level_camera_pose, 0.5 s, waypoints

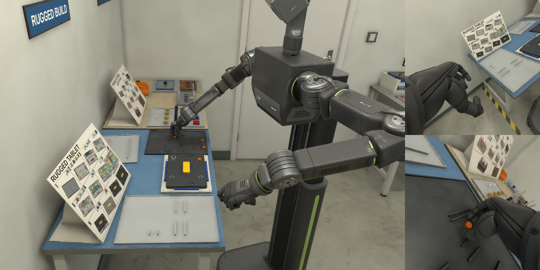R -127 853 1641, -8 100 2, -54 -6 84, 26, tips 13 20 105, 20 59 105, 5 58 105, -8 34 56, -18 33 50. L 109 569 709, 4 95 31, 99 0 -12, 26, tips 13 -13 90, 13 -66 92, 6 -36 62, -8 -34 55, -18 -32 50. Base. Camera 875, 1 46 89, 100 -3 0
R468713660492600502446494584026t500500500i500500500m500500500r500500500l500500500 L527642427504595531599500488026t500500500i500500500m500500500r500500500l500500500 B500500500

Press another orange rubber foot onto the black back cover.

R469714660492600502446494584023t500504499i500498500m500498500r500500499l500500499 L527642427504595531599500488025i500501500r500499499l500499500
